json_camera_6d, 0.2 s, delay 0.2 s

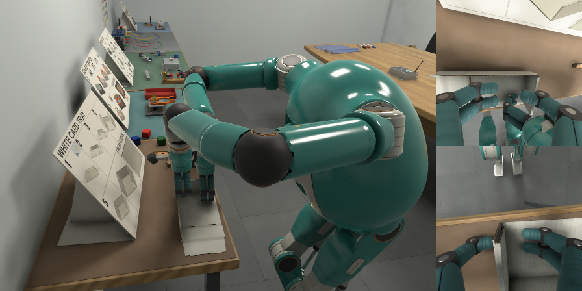R -40 151 1055, -1 89 45, 16 44 -88, 38, tips 0 -29 129, 12 27 129, -12 26 129. L -101 111 944, -5 74 67, -16 -67 73, 31, tips 0 24 130, 12 -24 131, -12 -23 131. Base. Camera 629, 2 -88 -47
{"right": {"position": [-0.040, 0.151, 1.055], "rotation": [0.988, -0.056, 0.146, 0.156, 0.444, -0.882], "gripper": 0.038, "thumb": [0.000, -0.029, 0.129], "index": [0.012, 0.027, 0.129], "middle": [-0.012, 0.026, 0.129]}, "left": {"position": [-0.101, 0.111, 0.944], "rotation": [-0.985, 0.076, -0.153, -0.164, -0.666, 0.728], "gripper": 0.031, "thumb": [0.000, 0.024, 0.130], "index": [0.012, -0.024, 0.131], "middle": [-0.012, -0.023, 0.131]}, "base": [0.000, 0.000, 0.000]}

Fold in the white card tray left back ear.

{"right": {"position": [-0.041, 0.160, 1.062], "rotation": [0.988, -0.061, 0.140, 0.152, 0.459, -0.875], "gripper": 0.046, "thumb": [0.000, -0.030, 0.129], "index": [0.012, 0.034, 0.135], "middle": [-0.012, 0.033, 0.134]}, "left": {"position": [-0.105, 0.163, 0.866], "rotation": [-0.985, 0.060, -0.161, -0.166, -0.557, 0.814], "gripper": 0.031, "thumb": [0.000, 0.024, 0.130], "index": [0.012, -0.023, 0.130], "middle": [-0.012, -0.023, 0.131]}, "base": [0.000, 0.000, 0.000]}
